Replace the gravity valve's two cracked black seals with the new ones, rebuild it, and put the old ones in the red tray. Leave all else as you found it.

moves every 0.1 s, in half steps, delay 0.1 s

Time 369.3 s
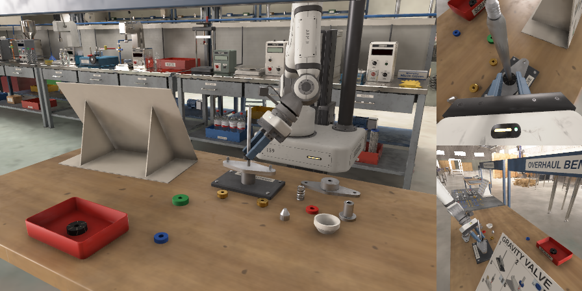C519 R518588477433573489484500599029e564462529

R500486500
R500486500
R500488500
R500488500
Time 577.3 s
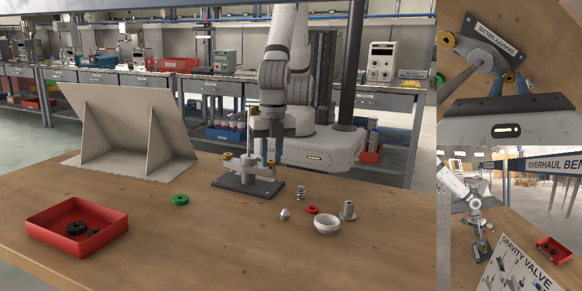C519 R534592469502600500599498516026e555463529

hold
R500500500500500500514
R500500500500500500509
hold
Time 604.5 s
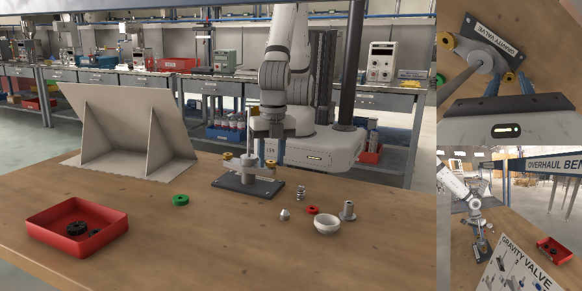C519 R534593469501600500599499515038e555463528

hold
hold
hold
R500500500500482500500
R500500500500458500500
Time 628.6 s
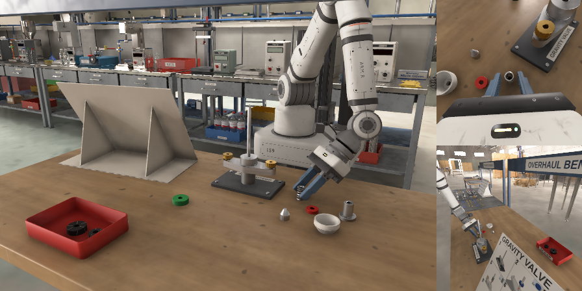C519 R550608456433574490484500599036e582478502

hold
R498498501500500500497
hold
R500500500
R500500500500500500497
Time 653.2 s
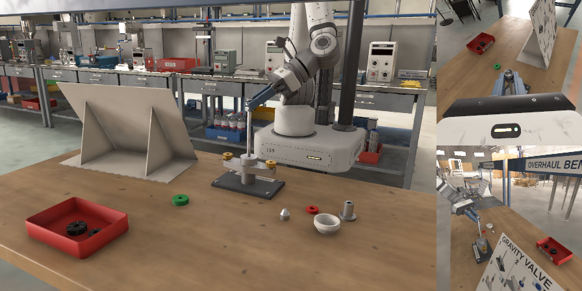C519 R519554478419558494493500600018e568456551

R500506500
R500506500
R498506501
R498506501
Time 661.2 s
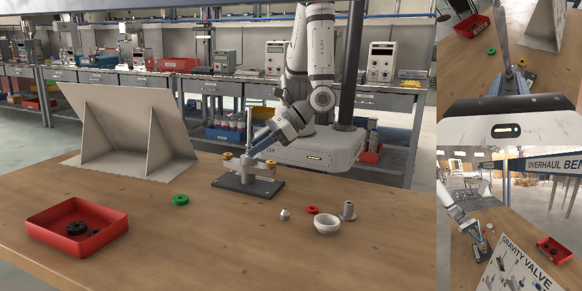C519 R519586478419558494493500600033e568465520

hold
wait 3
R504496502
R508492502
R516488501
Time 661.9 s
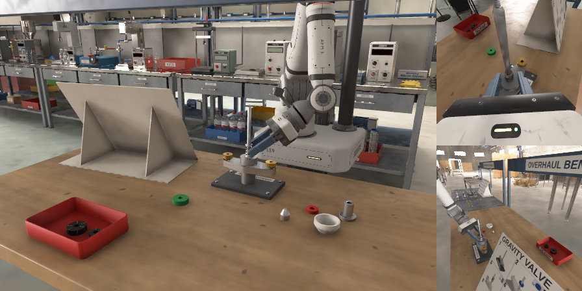C519 R519585478419558494493500600036e568465521

R523484501
R528482502
R528480502
R532480500502500499500
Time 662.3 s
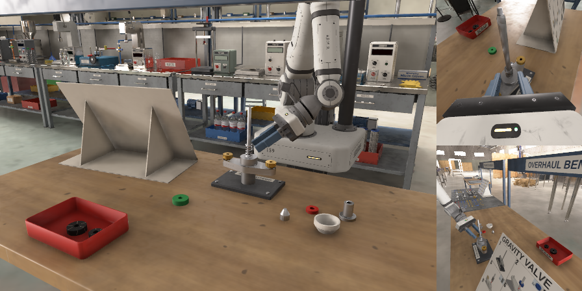C519 R524582478419558494493500600036e570464524

R534478496502498496500
R540478487506492491500
R543480478508486487500
R542486469510482483500
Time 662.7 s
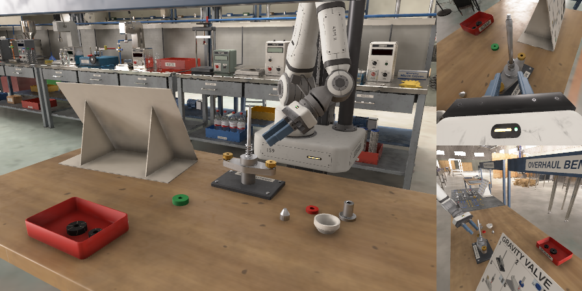C519 R532577477421561493489498599036e573461530

R538490467512480482500
R535492466511480480500
R535494466511480480500
R532494466512480479500
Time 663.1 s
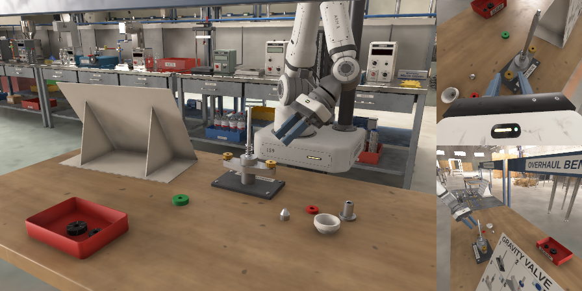C519 R540575470431572488475492596036e573460536

R532494466512480479500
R533494467512480479500
R533494467511478480500
R535494466511478480500
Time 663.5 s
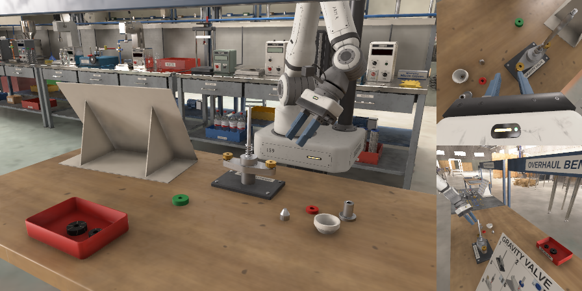C519 R548574463444582486459488591036e572459538

R535496466512480479500
R534502464512480479500
R532506461511480480500
R533510460511480480500
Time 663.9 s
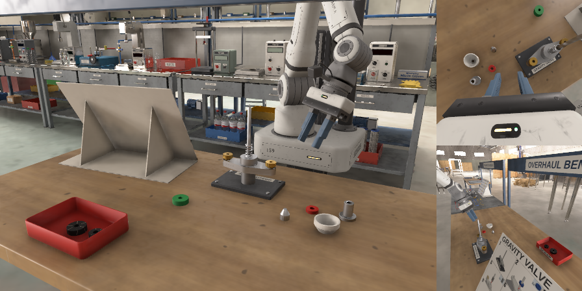C519 R555574456459590486445487582036e572459536

R534514457512480479500
R533518456512480479500
R533520456512478479500
R534520457511478480500
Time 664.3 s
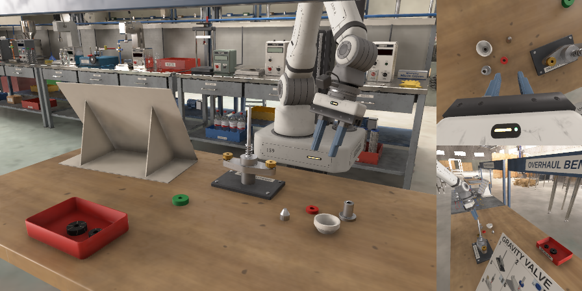C519 R563577447474596490432489572036e571462529

R534518457511480480500
R532518458511480480500
R533520460512480479500
R530528462512482482500
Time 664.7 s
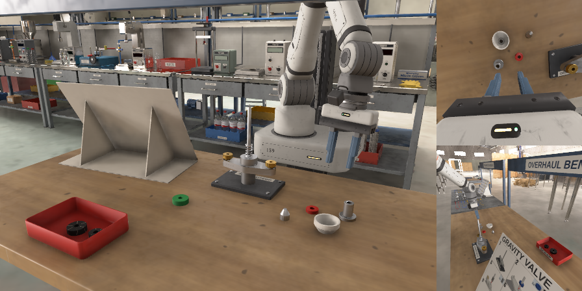C519 R570581439489599496420494560036e571466519

R526536467509484484500
R515544480505488489500
R507544493
R502542499
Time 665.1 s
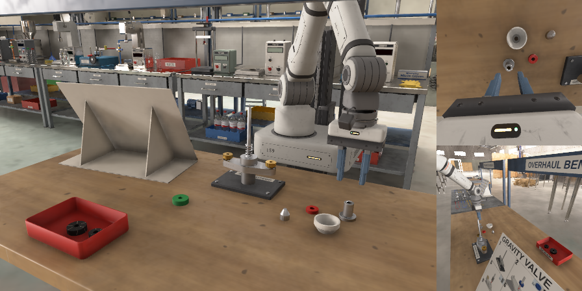C519 R575589433499600501414498551036e571473508

R503538501500500500500
R501530502
R500520500
R500510500
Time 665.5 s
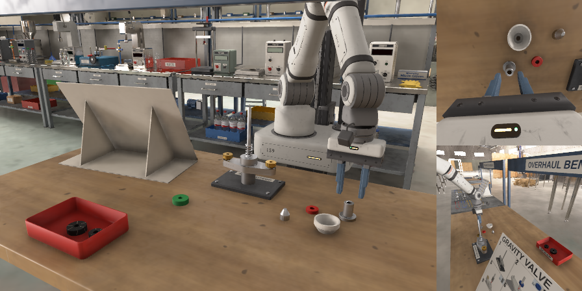C519 R575596433499600501414498551036e571476504

hold
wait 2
R500502500
R500506500
R500512500
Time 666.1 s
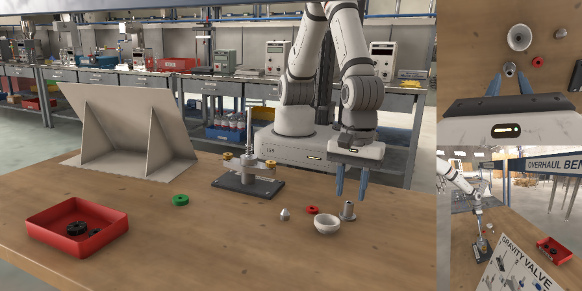C519 R575597433499600501414498551036e571476503

R500516500
R498518501
R498518501
R500516500
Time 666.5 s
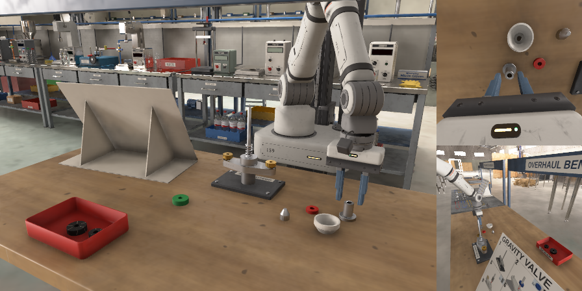C519 R575600433499600501414498551036e571478502

R500516500
R500514500
R500510500
hold
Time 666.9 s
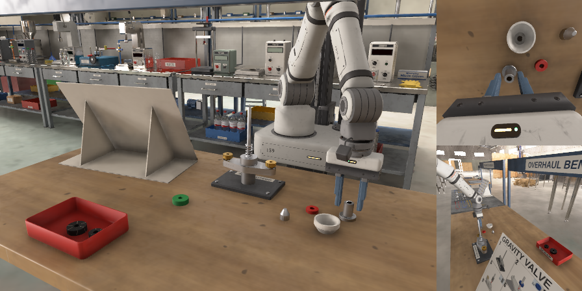C519 R575604433499600501414498551036e571479500

hold
hold
R500500500500500500494
hold
hold
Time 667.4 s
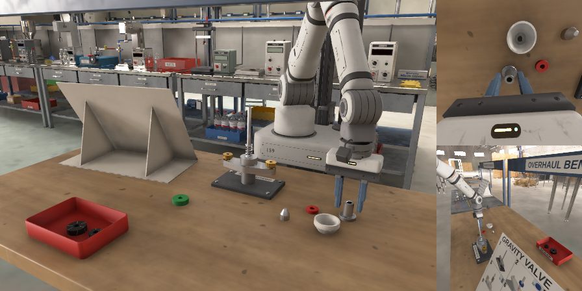C519 R575604433499600501414498551035e571480499

R500500500500500500494
hold
R501500502500500500494
hold
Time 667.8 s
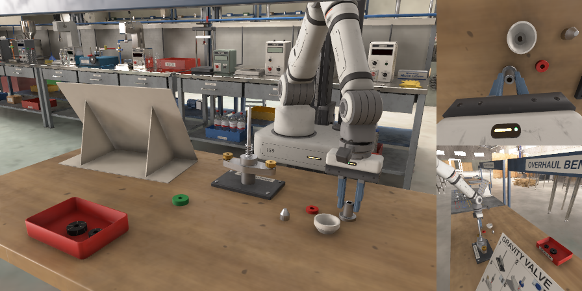C519 R575605433499600501414498551024e571480499

R500498500500500500494
hold
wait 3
R500496500
R500490500
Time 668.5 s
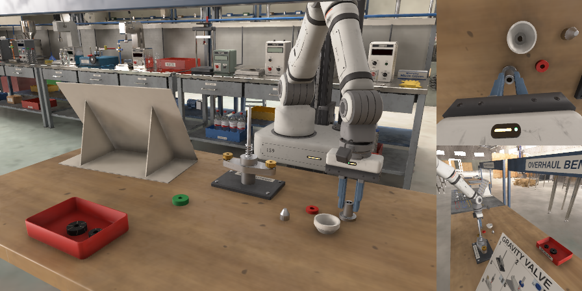C519 R575604433499600501414498551022e571480499

R501484502
R499480503
R499474503
R498470501
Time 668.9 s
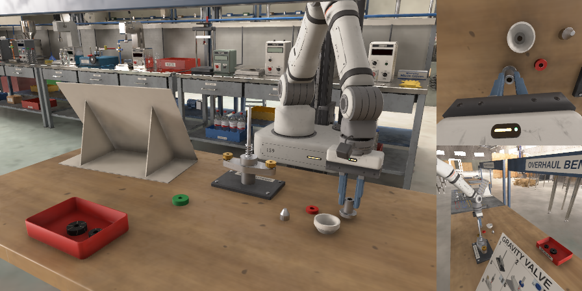C519 R575602433499600501414498551022e571478501

R498464501
R496464505
R491460508
R486460512
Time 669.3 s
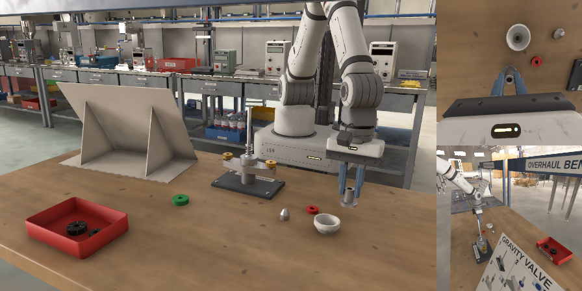C519 R574595434499600501414498551022e571475505

R485460513
R481462515
R480462516
R478460518
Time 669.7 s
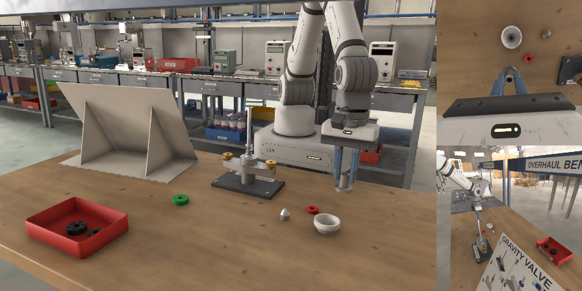C519 R571587436499600501414498551022e569471510

R479460519
R478460520
R479460519
R478460518
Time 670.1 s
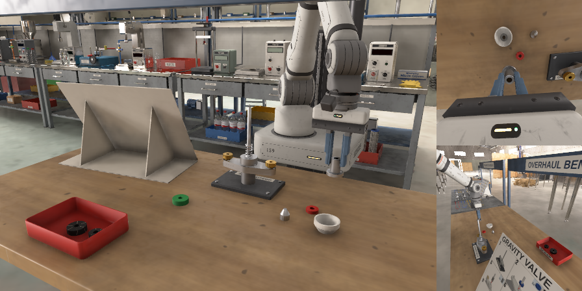C519 R567579440499600501414498551022e567467517

R478462518
R476462519
R479462519
R479462519
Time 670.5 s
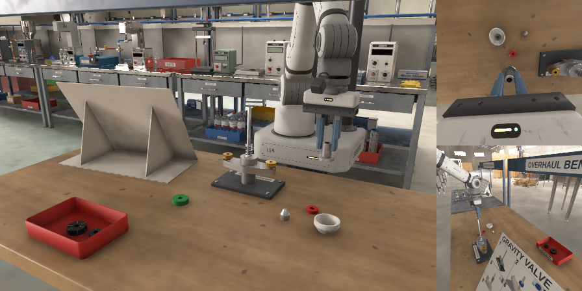C519 R562571444499600501414498551022e566464524

R479462519
R479462519
R478462518
R476462519
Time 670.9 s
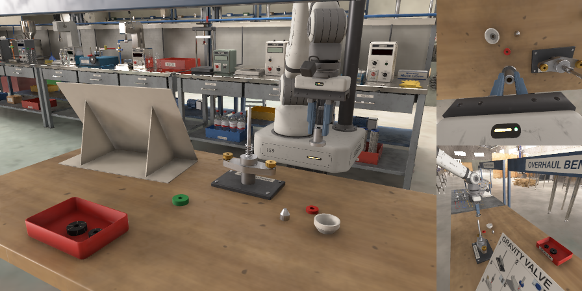C519 R558563448499600501414498551022e565461530

R476464519
R476466521
R473468524
R472470527
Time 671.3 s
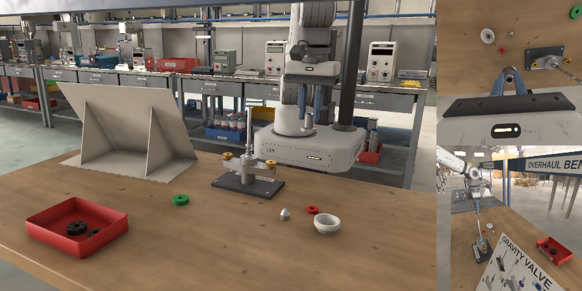C519 R552556452499600501414498551022e564459536

R471472528
R471474528
R468476527
R468480527
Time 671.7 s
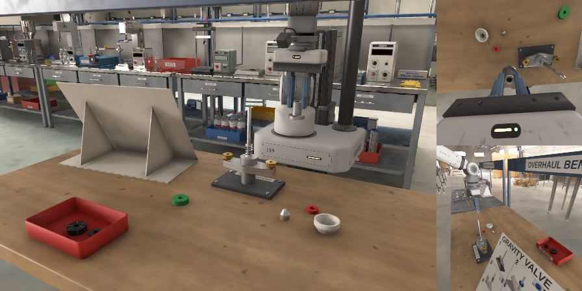C519 R546550457499600501414498551022e564458542

R467480530
R469478529
R469478529
R468480527
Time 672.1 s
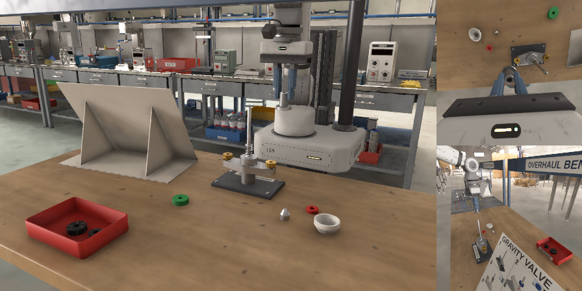C519 R539546463499600501414498551022e563457548

R468484527
R468484527
R469488526
R471492525
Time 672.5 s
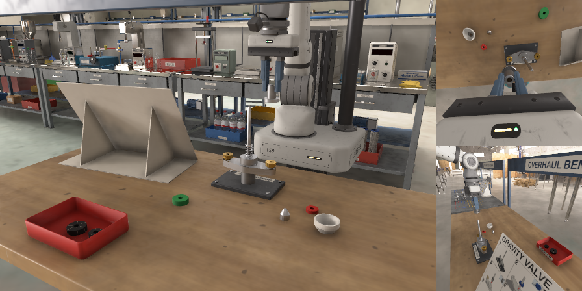C519 R533542469499600501414498551022e563456552

R471498525
R474500525
R474502523
R476504519
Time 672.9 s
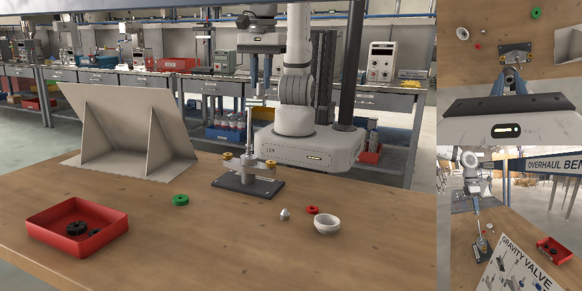C519 R526542474499600501414498551022e563456555

R480506516
R483504514
R488502511
R491500508
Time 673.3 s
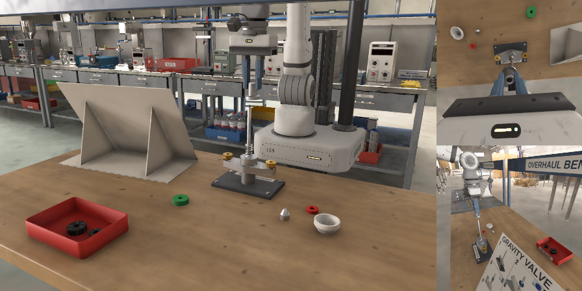C519 R522543477499600501414498551022e563456556

hold
hold
hold
hold
hold
